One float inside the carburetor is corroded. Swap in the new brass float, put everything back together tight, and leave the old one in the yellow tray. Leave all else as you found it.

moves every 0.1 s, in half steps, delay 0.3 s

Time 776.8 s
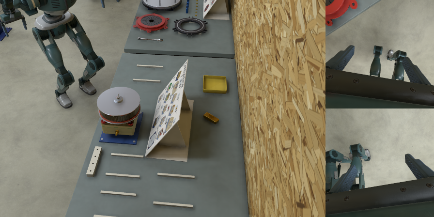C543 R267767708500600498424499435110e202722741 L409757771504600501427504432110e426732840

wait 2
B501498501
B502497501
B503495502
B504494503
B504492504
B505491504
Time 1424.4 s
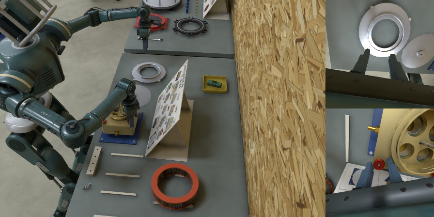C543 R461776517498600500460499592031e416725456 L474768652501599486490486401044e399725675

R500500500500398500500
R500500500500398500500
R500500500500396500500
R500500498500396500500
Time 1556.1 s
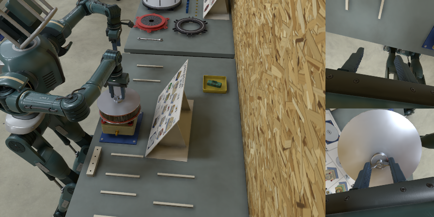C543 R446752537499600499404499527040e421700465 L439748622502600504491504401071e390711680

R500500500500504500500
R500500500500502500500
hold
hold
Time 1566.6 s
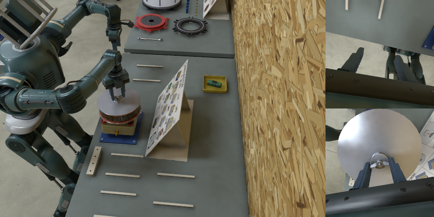C543 R446752535501600501591499541040e419691466 L439748622502600504491504401071e390711680

R500500502500510500500
hold
R500500502500504500500
hold
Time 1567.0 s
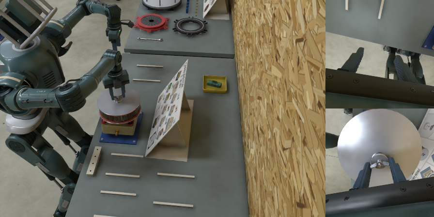C543 R446752535501600501596499529040e419690466 L439748622502600504491504401071e390710680

hold
R500500502502504500500
R500500502502508500500
R500500502500514500500
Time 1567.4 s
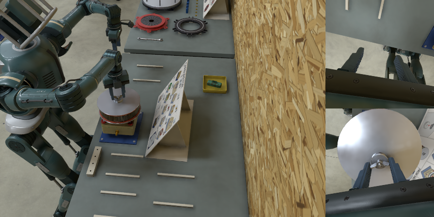C543 R446752535501600501596499528040e419690466 L439748622502600504491504401071e390710680

R500500502500518500500
R500500502500522500500
R500500502500522500500
R500500502500516500500
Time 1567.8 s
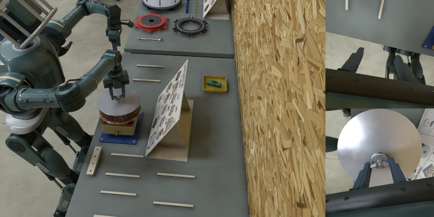C543 R446752535501600501598499522040e419690466 L439748622502600504491504401071e390710680

R500500502500510500500
hold
R500500502502504500500
hold
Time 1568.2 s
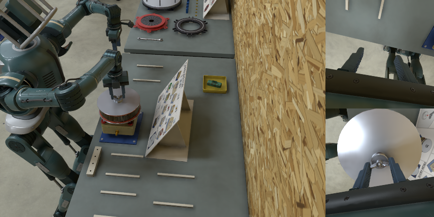C543 R446752535501600501599499510040e418689466 L439748622502600504491504401071e390710680

hold
R502500502500506500500
R502500502500508500500
R502500502500514500500
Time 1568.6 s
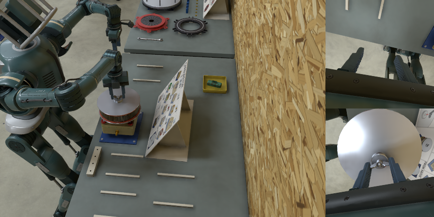C543 R446752535501600501600499509040e418689466 L439748622502600504491504401071e390710680

R502500502500520500500
R502500502500522500500
R502500502500522500500
R502500502500516500500
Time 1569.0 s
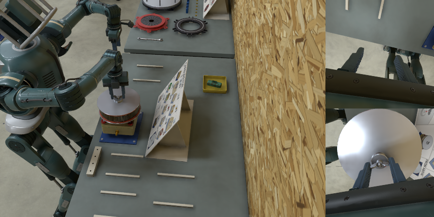C543 R446752535501600501600499502040e418689466 L439748622502600504491504401071e390710680

R502500502500512500500
hold
hold
R502500500500512500500
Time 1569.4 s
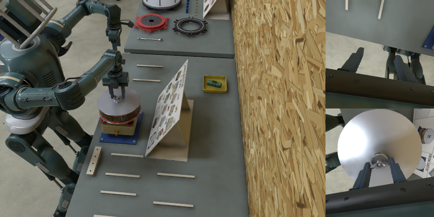C543 R446752535501600501600499490040e418688467 L439748622502600504491504401071e390710680

R502500500500520500500
R502500500500516498500
hold
hold
